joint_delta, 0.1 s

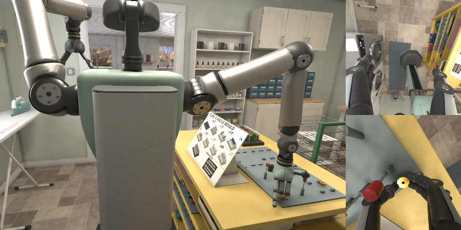R joints 32 128 -111 115 -15 6 -69, 12 -637 872, -1 0 -100, -81 58 1, 17, tips 0 -18 144, 23 14 145, 0 17 146, -23 91 138. L joints 160 17 -146 84 -83 65 -144, 507 225 1362, 0 0 -100, 0 -100 0, 126, tips 0 76 145, 23 -74 147, 0 -74 147, -23 -74 147. Torso joints 785. Base. Camera -628 17 1432, 93 -24 -26, -24 -97 3

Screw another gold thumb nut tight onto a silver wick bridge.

R483535528519486518500485t500505499i500497499m500494498r500494504 L500501500500500500500500 B500500500
